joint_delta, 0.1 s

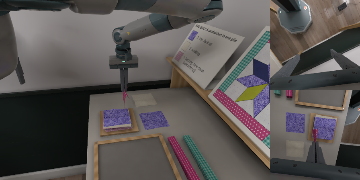R joints 81 49 -111 111 -107 66 -131, 522 -272 155, 0 0 -100, -31 95 0, 2. L joints 25 43 -34 127 55 -114 54, 443 277 193, 0 0 -100, 0 100 0, 128. Torso joints 863. Base. Camera -222 -438 598, 85 13 -51, 15 -99 1

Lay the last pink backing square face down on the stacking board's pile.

R494551490545476497500498 B500500500
